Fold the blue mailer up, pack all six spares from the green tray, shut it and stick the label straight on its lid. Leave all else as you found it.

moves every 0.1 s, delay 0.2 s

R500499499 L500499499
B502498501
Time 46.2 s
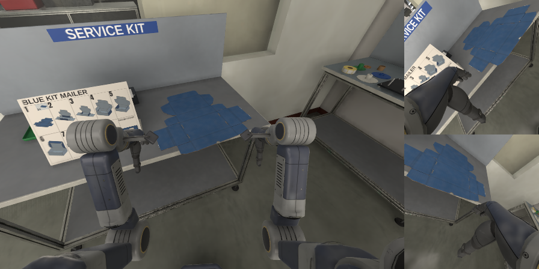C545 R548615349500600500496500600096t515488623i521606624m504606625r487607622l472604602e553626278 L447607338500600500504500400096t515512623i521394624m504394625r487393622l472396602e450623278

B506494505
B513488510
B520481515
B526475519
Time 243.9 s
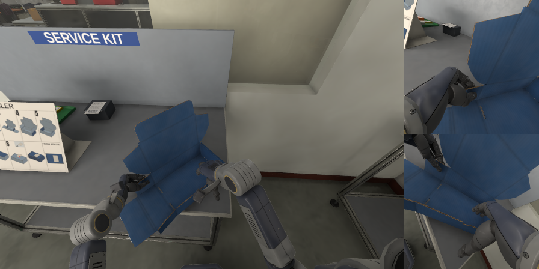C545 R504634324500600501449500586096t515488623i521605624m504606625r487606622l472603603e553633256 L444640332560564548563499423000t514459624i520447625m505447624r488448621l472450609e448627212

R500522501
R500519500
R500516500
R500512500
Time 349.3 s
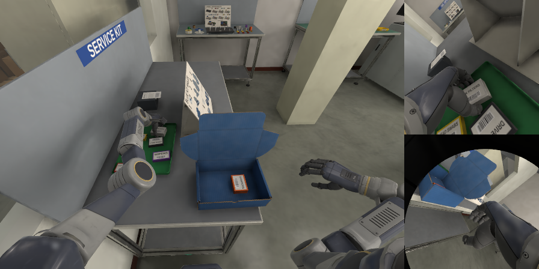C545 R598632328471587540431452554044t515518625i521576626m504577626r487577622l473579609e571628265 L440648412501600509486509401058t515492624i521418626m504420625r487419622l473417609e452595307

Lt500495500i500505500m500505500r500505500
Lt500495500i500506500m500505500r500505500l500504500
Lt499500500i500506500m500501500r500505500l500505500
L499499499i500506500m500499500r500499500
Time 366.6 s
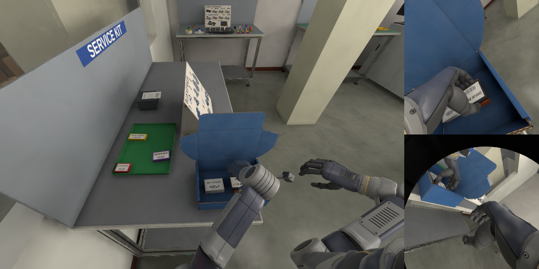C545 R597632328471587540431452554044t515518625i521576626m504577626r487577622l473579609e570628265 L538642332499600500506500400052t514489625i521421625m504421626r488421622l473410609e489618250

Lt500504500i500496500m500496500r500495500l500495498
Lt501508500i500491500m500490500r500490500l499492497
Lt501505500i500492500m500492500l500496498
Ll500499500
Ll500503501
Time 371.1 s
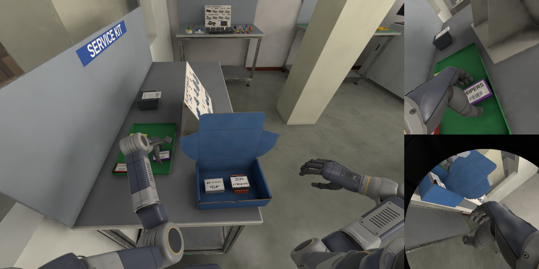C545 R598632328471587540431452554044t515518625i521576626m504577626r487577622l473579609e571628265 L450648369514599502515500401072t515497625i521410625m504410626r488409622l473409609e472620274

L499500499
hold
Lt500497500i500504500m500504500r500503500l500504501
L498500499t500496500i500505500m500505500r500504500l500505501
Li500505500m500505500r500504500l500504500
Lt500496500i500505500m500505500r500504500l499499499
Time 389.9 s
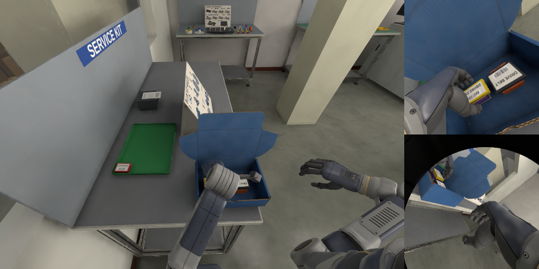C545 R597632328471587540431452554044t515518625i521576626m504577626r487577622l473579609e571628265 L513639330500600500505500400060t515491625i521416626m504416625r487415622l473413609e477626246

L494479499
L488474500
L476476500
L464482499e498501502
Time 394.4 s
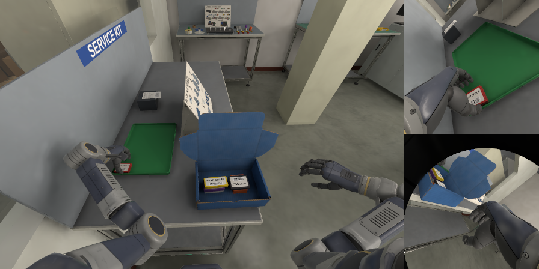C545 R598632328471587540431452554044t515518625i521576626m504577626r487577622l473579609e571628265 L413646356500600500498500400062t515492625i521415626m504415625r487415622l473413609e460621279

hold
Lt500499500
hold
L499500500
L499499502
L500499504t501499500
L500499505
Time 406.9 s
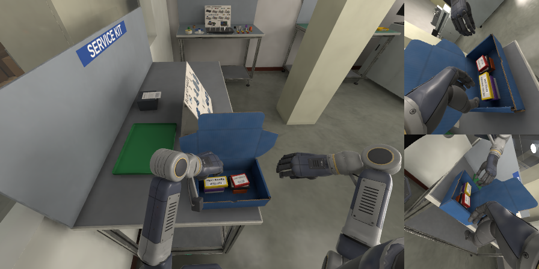C545 R574625327488594533401485507024t515529623i521567625m504570625r487569622l473571609e583625257 L504624327494596528407505463031t515475624i521430625m504427626r488430622l472427609e469628254

R468504503501494493500t500501500i500501500m500499500r500499500e507496502 L481508500502515502500t500501500i500501500m500502500r500502500l500502500
R477507503501496495500t500502500i500499500m500498500e500500502 L484512501501512503500t500497500i500502500m500501500
R486511503501498498500t499493502i500502501r500499500e495503500 L488515502501508502500t500502501m500502500
R493514503501499499500t500499500 L493516503501504501500t500499500m500501500
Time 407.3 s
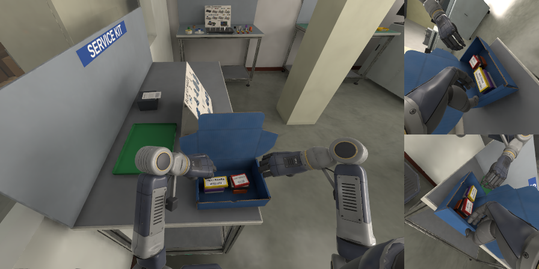C545 R560627330497594533400498497015t516535623i521564624m504567625r487567622l473569609e587623256 L496626327497595533401502487024t515471623i521433625m504430625r488433622l472430609e467629256

R497516502t500496501l500499500 L498516503t500494499i500503500m500502500r500501500l500501500
R498515502 L500515502t500501500i500499500m500499500
R498513503 L499514501t500495499i500502499m500501500
R498510502 L499511501t500503501i500499500m500503500
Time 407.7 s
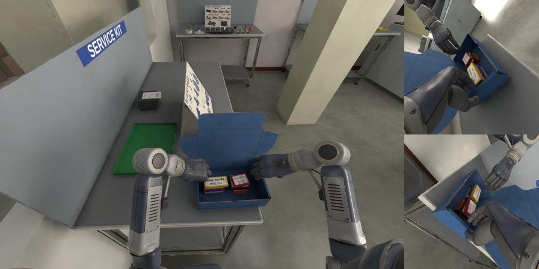C545 R556633331499594534400500495020t515531624i521566625m504566625r487566622l473569609e584624256 L493633329498594534400500495022t515470624i521435625m504432625r488434621l472431609e464630255

R498508501 L500508501t500498500i500502500m500501500
R499504500 Lt501493498i500505499m500501499
Lt500502500i500500501m500501500
L499500499i500498501m500501501
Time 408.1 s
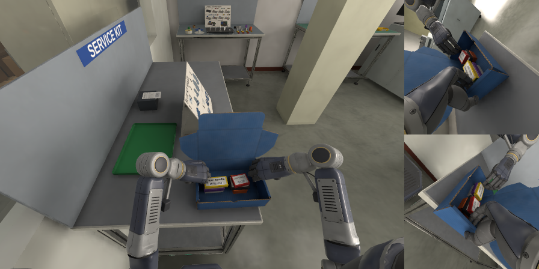C545 R555638333499594534400500495023t515528624i521566625m504566625r487566622l473568609e582626254 L493638330498594534400500495020t515469624i521435625m504434625r488434621l472432609e461631252

hold
Lt500503501
hold
Rt500504500i500496500m500497500r500496500l500496500 Lt500497500i500505500m500504500r500504500l500504500
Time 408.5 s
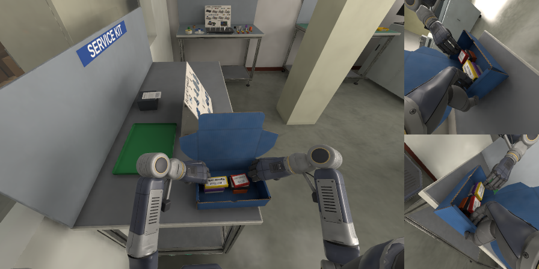C545 R555638333499594534400500495023t515528624i521566625m504566625r487566622l473568609e582626254 L493639330498594534400500495020t515470624i521435626m504435625r488434621l472432609e461631252

Rt500505500i500495500m500496500r500495500 Lt500495500i500506500m500505500r500505500l500505500
Rt500505500i500495500m500496500r500495500l500496500 Lt500495500i500506500m500505500r500505500l501505500
Rt500505500i500495500m500496500r500495500l500496500 Lt500496500i500506500m500505500r500505500l501505500
Rt500499500i500495500m500496501r500495500l500496500 Lt500496500i500501500m500505500r500505500l500505500
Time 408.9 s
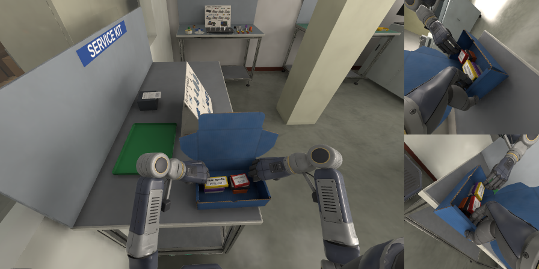C545 R555638333499594534400500495016t515532625i521562625m504563625r487562622l473565609e582626254 L493639330498594534400500495014t515468624i521440626m504439625r488438622l472436609e461631252

Rt500499500i500495500m500496501r500495500l500496500 Lt500496500m500501500r500505500l500504500
Ri500495500m500495500r500495500l500496500 Lt500499500i500502499m500501499r500506500l500505500
Ri500498500m500494500r500495500l500496500 Lt501488496i499510497m500504498r500502499l500506500
Ri500500499m500494500r500499500l500496500 Lt503476489i499516494m500508496r501505498
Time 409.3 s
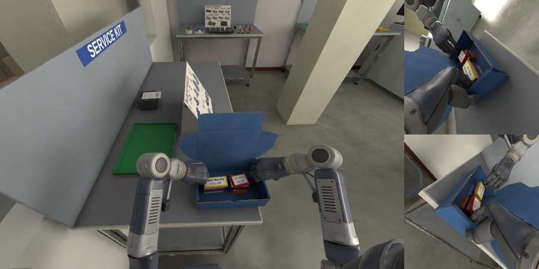C545 R555638333499594534400500495010t515532625i521557626m504558626r487557622l473560609e582626254 L493639330498594534400500495008t515465625i521441626m504442626r487443622l472442609e461631252

R500500499500500500500t500503499i500498499m500499499r501499499l500494500 L499500499500500500500t504467483i499520491m501510495r501507497
Rt501516495i500491497m500497497r501497499l500494500 L499499499i499519492r501506497
Rt503527490i499485495m501494496r501496498 Lt504469485m501510496l501501500
R500499499t504534484i499481492m501490495r501495498 L499499499
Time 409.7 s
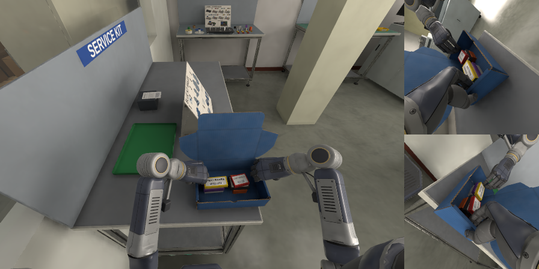C545 R555638333498594534400500495008t515533624i521555625m504555626r487555622l473554609e582626254 L493639330498594534400500495004t515462624i521444625m504443625r488443622l472447609e461631252

Ri498481491r501494498
Ri501480491m500490495
hold
Ri499480491r500494497
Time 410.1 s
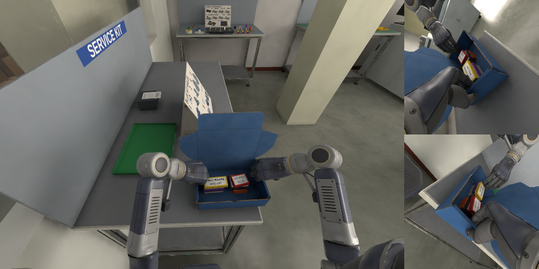C545 R555638333498594534400500495004t515536624i520554625m504555625r488555622l473551609e582626254 L493639330498594534400500495004t516463624i522444626m505444625r488444622l473447609e461631252

hold
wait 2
R499495499 L499496499
R499491499500500500500 L499492499500500500500
R499487499 L499486499
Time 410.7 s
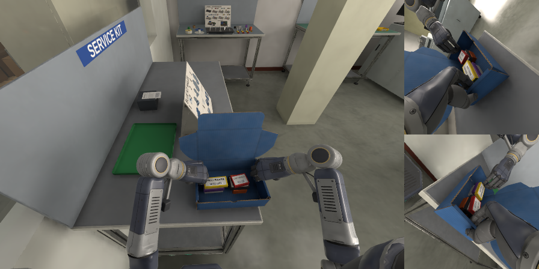C545 R555638333498594534400500495004t515536624i519554626m503555625r487554622l473551609e582626254 L493639330498594534400500495004t516463624i522444626m505444625r488444622l473447609e461631252

R499483499 L499483499
R499481499 L499481498
R499483499 L499481498e512495510
R499487499 L499485499m500509496r500505498l499501500
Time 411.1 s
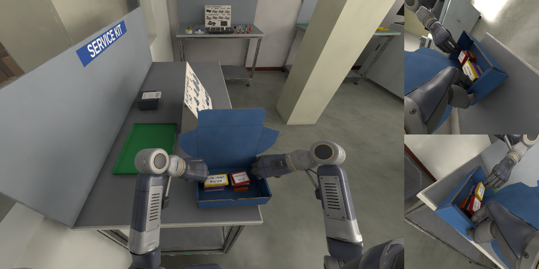C545 R555633333498594534400500494004t515535624i519554626m503554625r487554622l473551609e584624257 L493634330498594534400500495004t516463624i522444626m505444625r488444621l473447609e464630255

R500490499i500479490m501491496 L499490499
hold
R499498499 L498498499
hold
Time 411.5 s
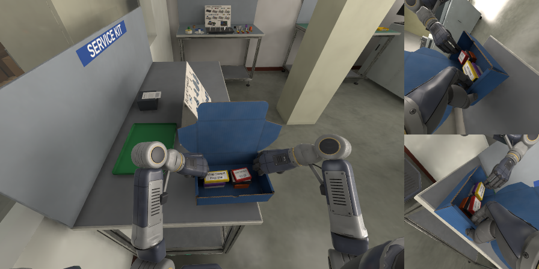C545 R555627333498594534400500494004t515535624i520554626m503554625r487554622l473551609e587622259 L493627330498594534400500495004t516463624i522444626m504444625r487444621l472448609e467628259

hold
hold
B498494505
Lt503469485l501501500 B493483513
B489472521
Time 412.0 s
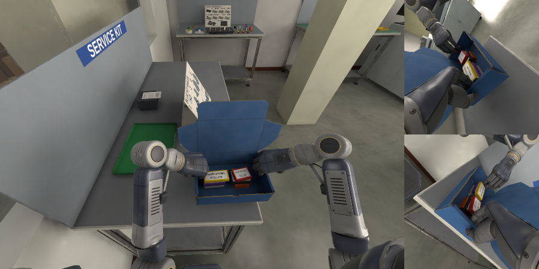C545 R555627333498594534400500494004t515535624i520554626m504554625r487554622l473551609e587622260 L493627330498594534400500495004t516463624i522444626m504444625r487444621l472448609e468628259

B485462529
L504498497 B483453536
B480446541
B479442544
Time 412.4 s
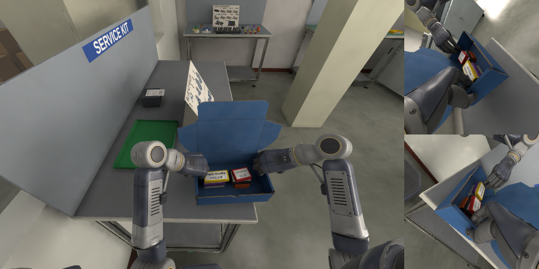C545 R556627333498594534400500494004t515535624i520554626m504554625r487554622l473551609e588622259 L494627330498594534400500496004t516463624i522444626m504444625r487444622l472448609e469628259

B479441545
Rt503532485m501492497 B479442545
B480445542
B482450538
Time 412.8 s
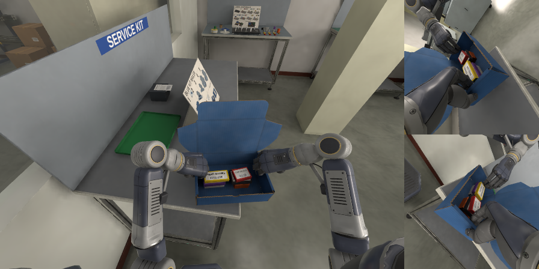C545 R555627333498594534400500494004t515535624i520554626m504554625r487554622l473551609e587622260 L493627330498594534400500495004t516463624i522444626m504444625r487444622l472448609e468628259

B485457532
B488467526
B491478517
B495490508
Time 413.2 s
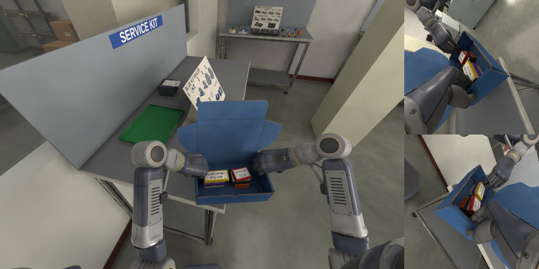C545 R555627333498594534400500494004t515535624i520554626m504554626r487554622l473551609e586622260 L493627330498594534400499495004t516463624i522444626m504444625r487444622l472448609e467628260

B499496504
B500495506
B498489512
B497482518
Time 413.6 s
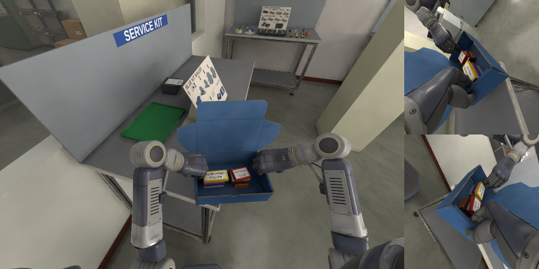C545 R554627333498594534400500494004t515535624i520554626m504554626r487554622l473551609e587622260 L492627330498594534400500495004t516463624i522444626m504444625r487444622l472448609e467628260

B496476523
Ri499478489 B496471528
B495466533
Lt502470485i498519491m500508496r501506497l501501499 B495461538
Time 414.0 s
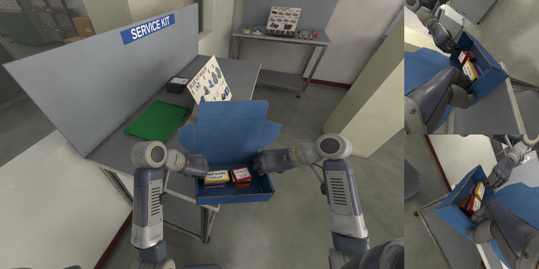C545 R555627333498594534400500494004t515535624i520554626m504554626r487554622l473551609e588622259 L493627330498594534400500495004t516463624i522444626m504444625r487444622l472448609e468628259

B494457543
B494453548
B494449551
B494445554
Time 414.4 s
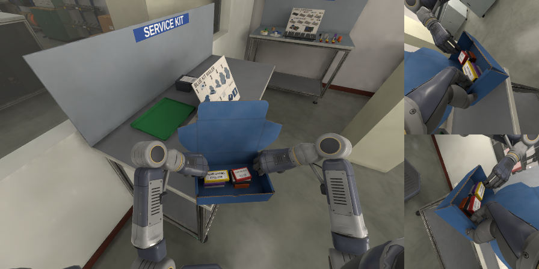C545 R555627333498594534400500494004t515535624i521554626m504554626r487554622l473551609e588622260 L493627330498594534400500496004t515463624i520444625m504444625r487444621l472448609e468628259

B493442557
B493440560
B493438563
B493436565
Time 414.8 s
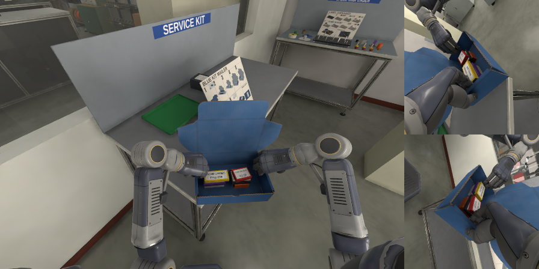C545 R555627333498594534400500494004t515535624i521554626m504554626r487554622l473551609e588622260 L493627330498594534400500496004t515463624i520444625m503444625r487444621l472448609e468628259

B493434565
B493433566
B493433566
R500499499 B492434566
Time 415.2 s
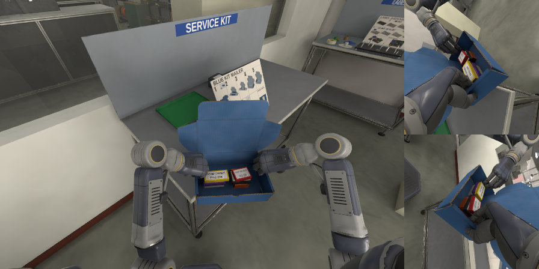C545 R555627333498594534400500494004t515535624i521554626m504554626r487554622l473551609e588622260 L493627330498594534400500496004t515463624i520444625m503444625r487444621l472448609e468628259

B492435566
B493436565
B493437562
B493439560
